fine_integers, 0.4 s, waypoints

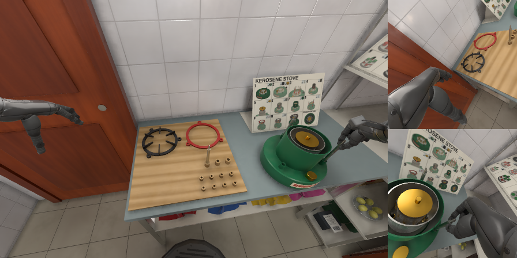R 467 -507 200, 4 -1 -100, 96 -27 4, 2, tips 15 34 125, 16 56 126, 7 45 65, -10 42 58, -22 41 53. L 332 416 313, 1 0 -100, -97 26 -1, 96, tips 15 12 123, 21 -106 124, 4 -106 125, -13 -107 122, -28 -104 102. Base. Head 5 45. Camera 71 7 631, 70 6 -71, 9 -100 0
46727,-50686,20011,24775,18706,395,159,1528,3380,12473,1588,5626,12625,670,4452,6504,-982,4215,5811,-2173,4057,5304,33204,41560,31335,-19112,24869,-45,9600,1505,1203,12307,2110,-10570,12422,400,-10623,12529,-1254,-10691,12154,-2814,-10437,10222,0,0,0,867,7871

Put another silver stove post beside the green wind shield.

46771,-50682,19393,24780,18706,399,0,1585,4116,12287,1692,4892,12384,669,4456,6499,-989,4182,5826,-2119,3974,5465,33284,41609,31295,-19119,24878,-55,9600,1500,1197,12309,2112,-10565,12424,400,-10618,12530,-1257,-10691,12154,-2816,-10436,10223,-4,3,-1,869,7869
